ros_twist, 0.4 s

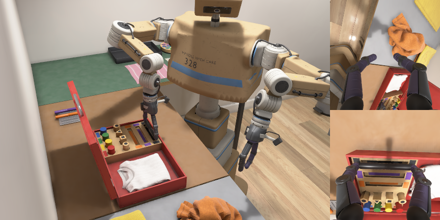R 370 -101 72, -1 -1 -100, 56 83 -1, 120, tips 0 -69 146, 0 68 147. L 452 352 146, 43 -4 -90, 89 -10 44, 40, tips 0 28 146, 0 -28 147. Base. Camera 1283 555 905, -70 -45 -55, -54 84 1

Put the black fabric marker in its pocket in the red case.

right_twist: {linear: {x: 0.000, y: 0.000, z: -0.015}, angular: {x: 0.00, y: 0.00, z: 0.00}}
right_gripper: {position: 0.105}
right_thumb: {thumb_x: 0.000, thumb_y: 0.000, thumb_z: 0.000}
right_index: {index_x: 0.000, index_y: 0.000, index_z: 0.000}
left_twist: {linear: {x: 0.000, y: 0.000, z: 0.000}, angular: {x: 0.00, y: 0.00, z: 0.00}}
left_gripper: {position: 0.040}
left_thumb: {thumb_x: 0.000, thumb_y: 0.000, thumb_z: 0.000}
left_index: {index_x: 0.000, index_y: 0.000, index_z: 0.000}
cmd_vel: {linear: {x: 0.000, y: 0.000}, angular: {z: 0.000}}
